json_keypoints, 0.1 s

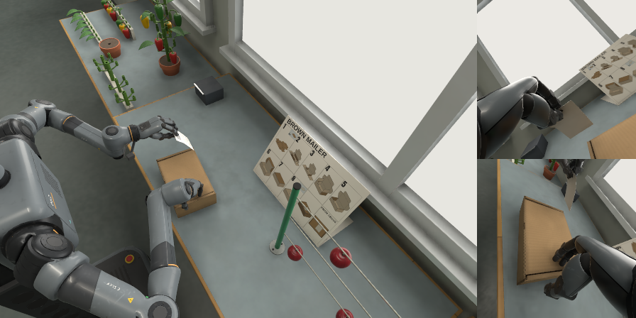R 482 -89 897, -6 -7 -100, 71 70 -9, 49, tips 16 14 124, 26 79 125, 6 79 124, -15 79 121. L 550 142 1008, 70 -8 -71, -70 8 -71, 0, tips 17 -42 123, 24 -53 124, 6 -54 124, -13 -50 120. Base. Camera 321 -650 1895, 34 50 -80, 84 -54 2
{"right": {"points": [489.9, -80.7, 1016.9, 458.2, -113.3, 900.6, 506.7, -65.1, 894.2], "thumb": [16.5, 13.8, 123.8], "index": [26.4, 78.8, 124.7], "middle": [5.6, 79.2, 124.4], "ring": [-15.5, 79.4, 121.3]}, "left": {"points": [465.7, 152.1, 1092.9, 542.9, 142.9, 1000.9, 557.0, 141.2, 1015.0], "thumb": [17.1, -41.8, 122.7], "index": [24.1, -53.4, 124.4], "middle": [5.6, -53.7, 124.4], "ring": [-12.8, -49.8, 119.7]}, "base": [0.0, 0.0, 0.000]}

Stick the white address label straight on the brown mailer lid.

{"right": {"points": [490.7, -80.6, 1014.4, 457.7, -114.1, 898.6, 507.0, -65.1, 891.5], "thumb": [17.0, 13.8, 123.4], "index": [26.4, 80.6, 124.8], "middle": [5.6, 80.9, 125.1], "ring": [-15.1, 79.2, 121.2]}, "left": {"points": [450.8, 108.9, 1087.4, 527.4, 98.4, 995.0, 541.5, 96.6, 1009.1], "thumb": [19.9, -55.8, 117.2], "index": [23.1, -42.9, 120.1], "middle": [5.6, -47.6, 121.4], "ring": [-12.9, -49.8, 119.8]}}
